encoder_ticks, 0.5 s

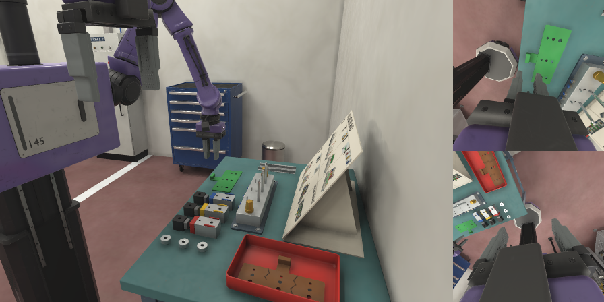R joints 145 23 60 83 99 117 -171, 478 -105 425, 0 0 -100, 0 -100 0, 94. L joints 166 20 -38 137 -12 -24 81, 283 428 104, 0 -1 -100, 99 17 0, 26. Torso joints 798. Base. Camera 773 -366 468, -44 82 -35, 88 47 -2
3694,2315,2735,2989,3174,3380,100,94,3940,2279,1613,3610,1910,1778,2967,26,798,0,0,2048

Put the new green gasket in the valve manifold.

3694,2315,2735,2989,3174,3380,100,94,3772,2361,1636,3564,1865,1938,2924,26,798,0,0,2048
